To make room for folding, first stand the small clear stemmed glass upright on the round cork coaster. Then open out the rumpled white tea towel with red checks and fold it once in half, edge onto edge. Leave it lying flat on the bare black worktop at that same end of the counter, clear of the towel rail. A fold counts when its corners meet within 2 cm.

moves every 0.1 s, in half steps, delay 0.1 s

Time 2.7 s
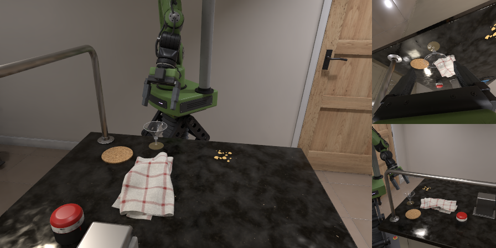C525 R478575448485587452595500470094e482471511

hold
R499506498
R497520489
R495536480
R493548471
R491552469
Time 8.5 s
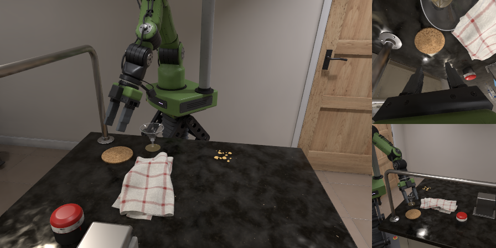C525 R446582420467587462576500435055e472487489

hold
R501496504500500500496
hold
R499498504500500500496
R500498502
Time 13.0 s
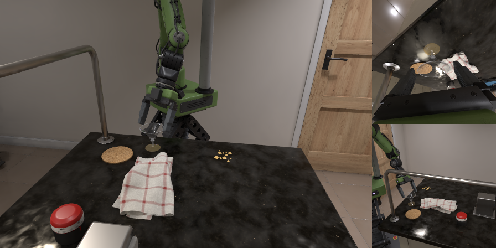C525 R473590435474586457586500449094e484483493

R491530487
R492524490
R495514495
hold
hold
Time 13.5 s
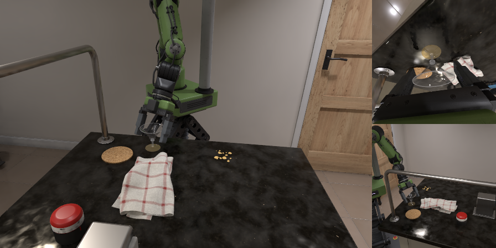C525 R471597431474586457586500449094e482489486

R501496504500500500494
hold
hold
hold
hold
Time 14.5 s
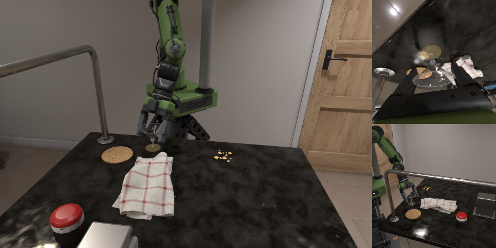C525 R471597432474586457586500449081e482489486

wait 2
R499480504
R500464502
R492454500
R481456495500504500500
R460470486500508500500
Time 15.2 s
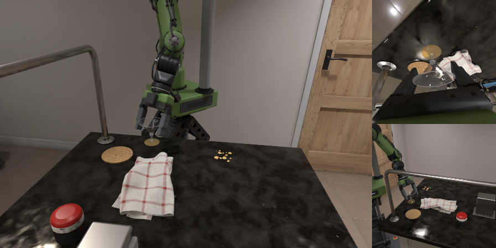C525 R470590431474586457586500449081e482486489

R444486476500512500500
R437494472498514500500
R437496474498514500500
R438496476500514500500
R438498476500514500500
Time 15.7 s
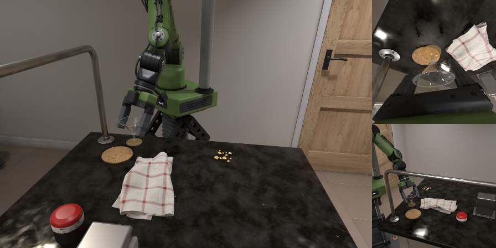C525 R455588424470587460579500439081e476487489

R444504478500512500500
R453512482498510501500
R471522491498506501500
R490528498
R500524502
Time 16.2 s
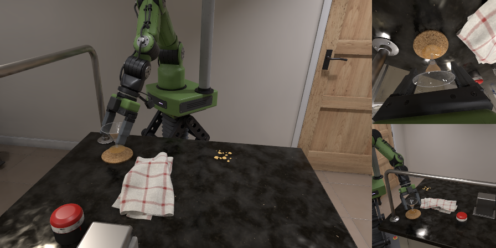C525 R443592419466586463574500432081e471493484

R503518505
R501508504
R501502502
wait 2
R501498502500500498513
hold
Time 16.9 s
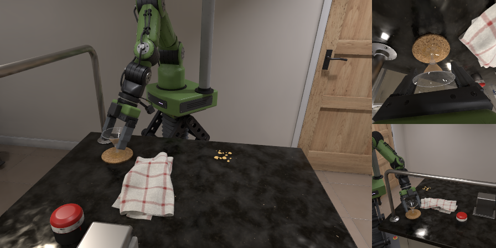C525 R443596419466586463574500432081e470495482

R501498502500500500500
hold
hold
hold
R502486507
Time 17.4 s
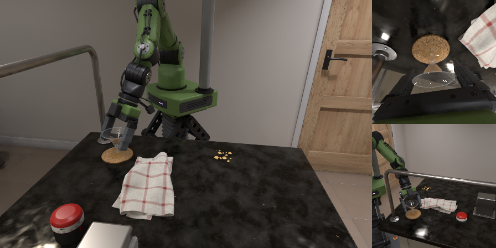C525 R444596419466587463574500432094e470496482

R509468513
R515448520
R520434526
R524428527
R527426523500498500500
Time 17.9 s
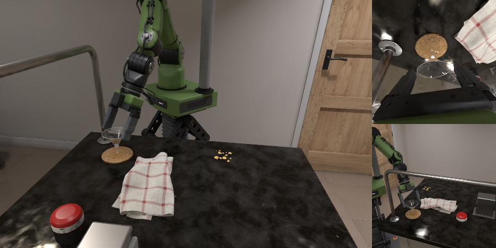C525 R447586422466586463574500432094e473488488

R538440504498492501487
R552462472497484503500
R564488442495476503473
R567506422495472503500
R555518415493472504470
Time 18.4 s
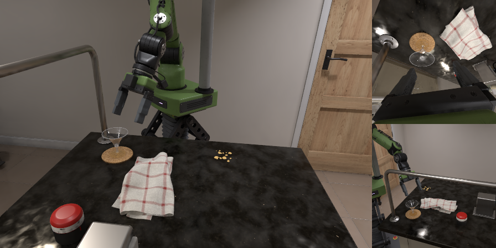C525 R458574418469585457581500441084e478483493

R533528409490474506500
R507536407488478505489
R482542409486484505500
R464546413486488505492
R460546415486488505500
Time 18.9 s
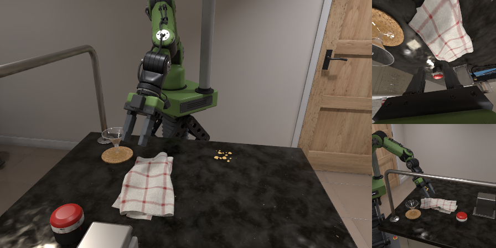C525 R465583394476580445591500459045e479498479

R465540427489490503495
R473530446491494504500
R482516466493496502500
R491504487
R496498501
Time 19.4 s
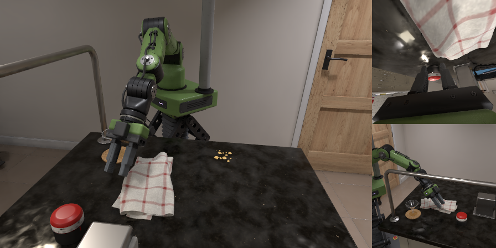C525 R457593376478575438594500466032e475517469

hold
hold
R493512494501492494500
R487530486503484488500
R486542490502486490500
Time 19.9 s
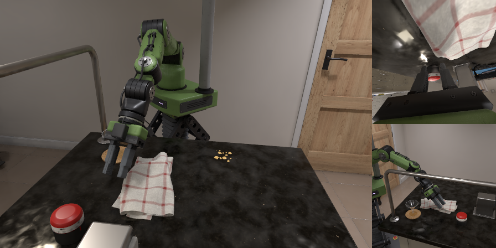C525 R456594375480575437595499469032e474518469

R497544497
R515532500
R529516499498498500500
R527508501
R518510501
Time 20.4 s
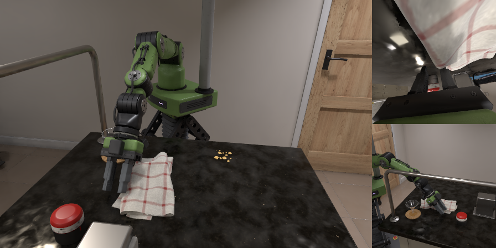C525 R457604373488576437597495475032e471527467

R510506501
hold
hold
R503500505502500500469
hold
hold
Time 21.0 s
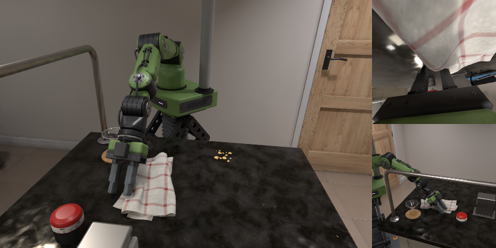C525 R460605372488576436597495475031e472528466

R499500504500500500500
hold
R497502503
hold
hold
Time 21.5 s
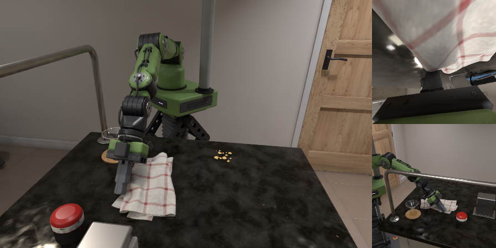C525 R460605372488576436597495475000e472528466

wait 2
R505496505499500506500
R511490507497500512500
R522490503498500510500
R529492499
R532496498
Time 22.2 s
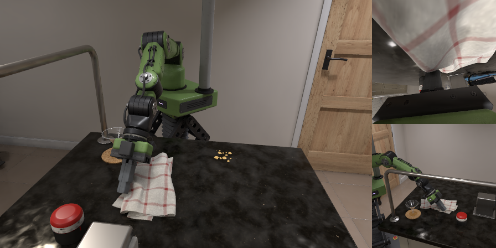C525 R463604373484575435597499475000e476526466

R533496498
R533496498
R527496499498500500510
R506490501498500501506
R484484506500500502524
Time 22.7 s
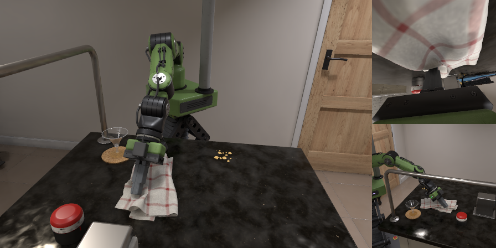C525 R471604371484574435597500475000e481527466

R469484509
R465490510500500498540
R465492508500500500532
R471494507500500500500
R482496506
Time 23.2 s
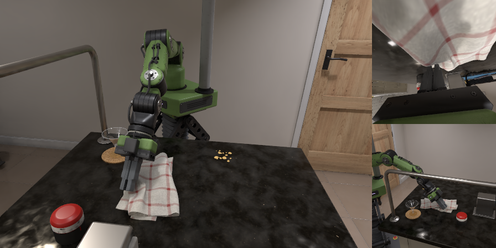C525 R464602372483574435597500475013e477525467

R495496505
hold
hold
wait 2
R501498488497494497494
R501500473493490494488
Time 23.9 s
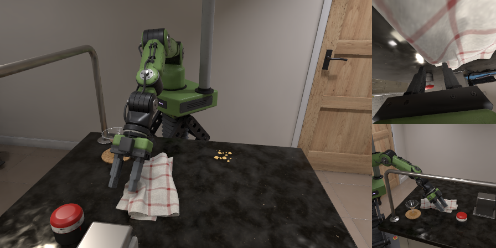C525 R461602373483574435597500475042e475524467

R501502471494488492500
R504504474494490492500
R506510485495494497500
R507514498
R506508501
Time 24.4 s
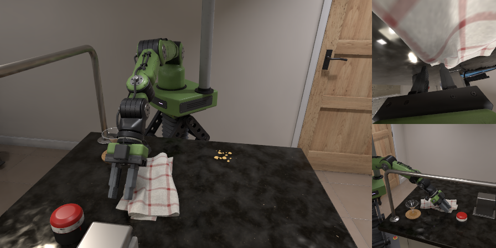C525 R462604366493572431598494483030e472533465

R501502502
hold
R499500504500500500470
hold
hold
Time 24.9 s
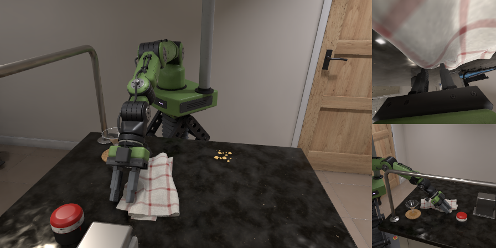C525 R463605366493571430598494484030e472534465

hold
hold
hold
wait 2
R491482510503500503500
R483462516505500503500
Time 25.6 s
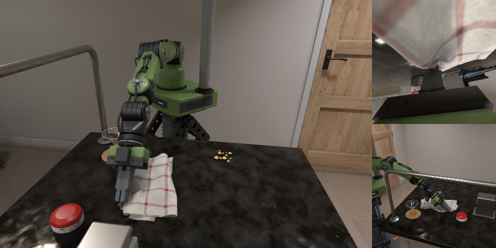C525 R463605366493571430598494484002e472534465

R477442517505500505500
R479432519507500506500
R485418519507500504500
R491406518506500501500
R499400518504498501500
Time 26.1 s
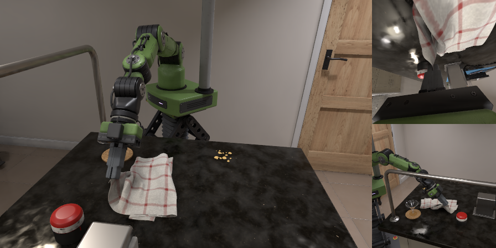C525 R458588370490575434599499484002e471521468

R510400517504498499500
R527406517504496499500
R544412515504494499500
R560422517506492500500
R570432516504490499500
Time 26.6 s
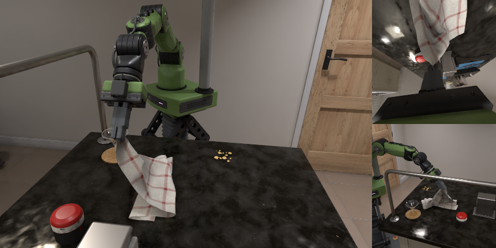C525 R464564373493577437599499488002e474506474

R571452514504490499500
R565470510504492499500
R564484508503492497500
R564492508503492497500
R558496508503494497500
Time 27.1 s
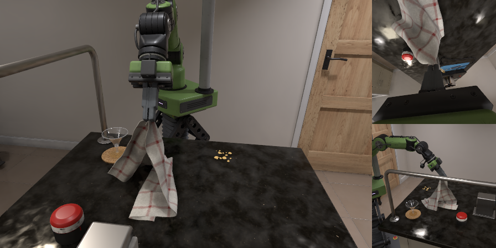C525 R482555376499580440600498496002e481502476

R549496508503494497500
R530498505
R509498504
hold
hold
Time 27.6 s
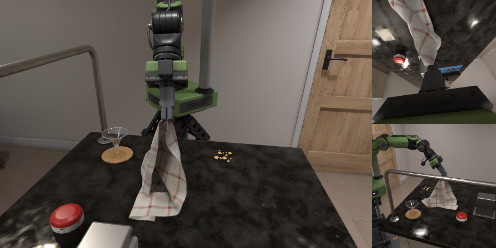C525 R491555376503581441600496499002e485502476

hold
hold
hold
hold
hold
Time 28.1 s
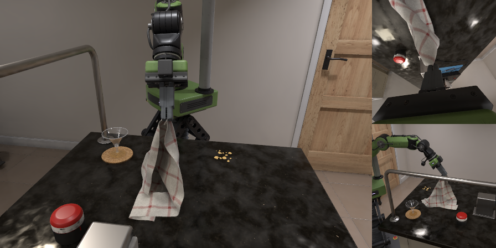C525 R491555376503581441600496499002e485502476

hold
hold
hold
hold
hold
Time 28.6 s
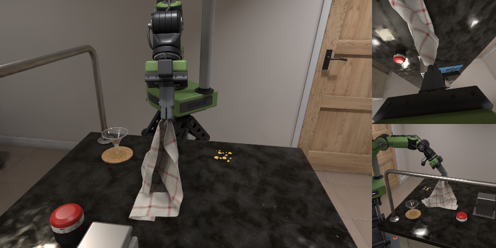C525 R491555376503581441600496499002e485502476

hold
R519496505500498500500
R542496506500496498500
R560498509500494498500
R568498509499492498500
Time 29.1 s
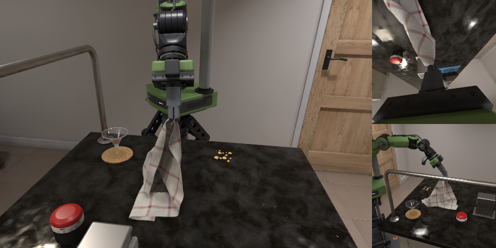C525 R496555377504581442600495501002e487502476

R570496509499490498500
R569496511500490498500
R567498511499492498500
R565498510497492497500
R563498512497492495500
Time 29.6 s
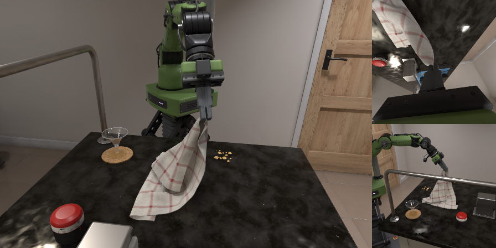C525 R514555378510580441599493509002e495503477

R561498511497492495500
R561500511497492497500
R561500511497492497500
R561500513497492497500
R559500513495492497500
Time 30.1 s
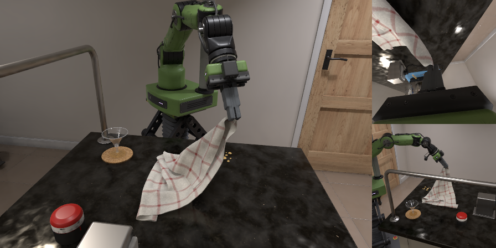C525 R531556380517578441598490516002e501503477

R555498512497494497500
R545498509497496497500
R527498507499496498500
hold
hold
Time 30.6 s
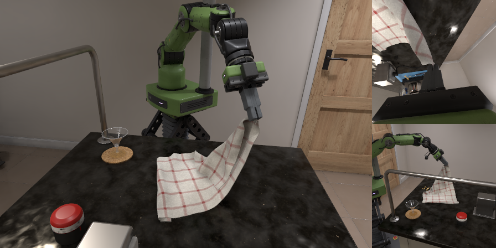C525 R542556382522577440597489521002e506504478

hold
hold
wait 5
R521494507499498498500
R544490513495496497500
R562488518493494494500
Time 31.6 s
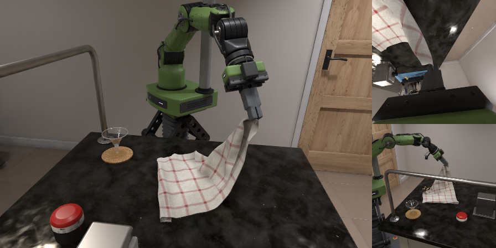C525 R544556382523576440597488521002e506505478

R569488520493492494500
R571488520494492492500
R569488522494492492500
R565490521494494492500
R563492522494494492500
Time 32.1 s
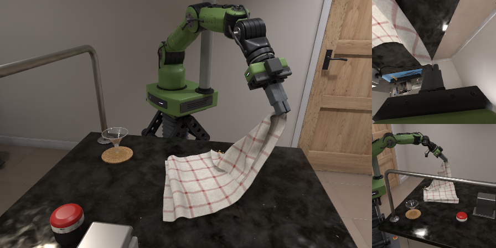C525 R561553386531571437595484528002e513505481

R561494522494494490500
R561494522494492490500
R555494520496494493500
R547494518495494495500
R526494511
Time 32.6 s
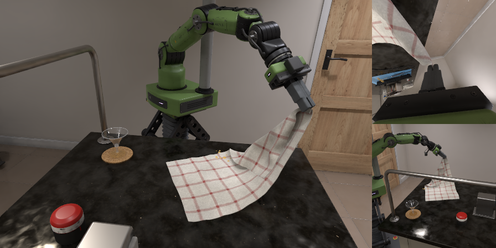C525 R578552391540566436591478534002e519506483

hold
hold
R498498501
hold
R499498504
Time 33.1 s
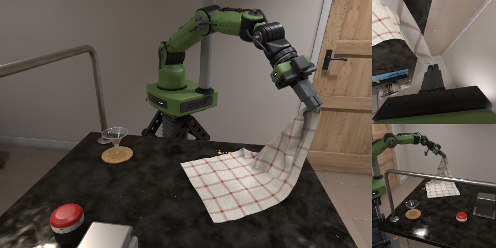C525 R581552392541564436591478536002e520507483

hold
hold
hold
hold
hold
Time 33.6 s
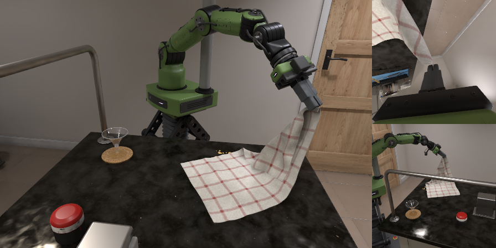C525 R582552392541564436591478536002e520507483

R497498503
hold
R497496503
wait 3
R500500502
R498516501
